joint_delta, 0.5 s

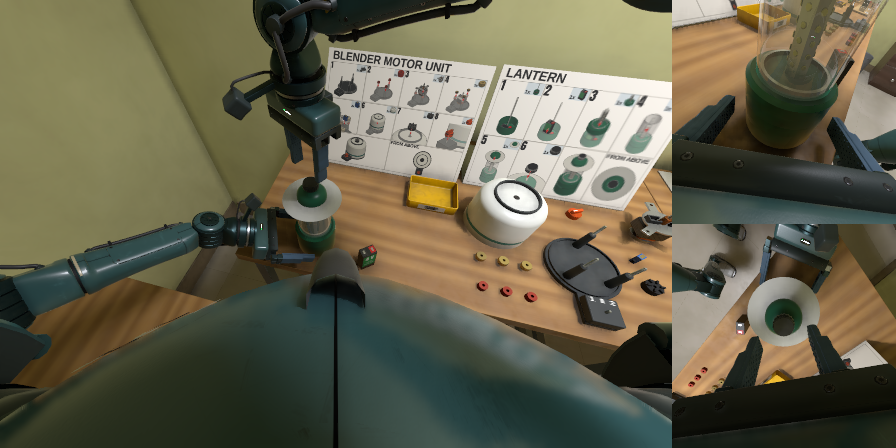R joints 117 2 -114 85 -59 72 119, 436 47 251, 0 0 -100, 73 68 0, 54. L joints 36 47 -71 91 136 -32 84, 430 73 33, 17 -91 -38, -98 -18 0, 110. Torso joints 414. Base. Head 0 55. Camera 101 0 551, 57 0 -82, 0 -100 0

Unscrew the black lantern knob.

R509487463503520465703498 L509463486482481520515500
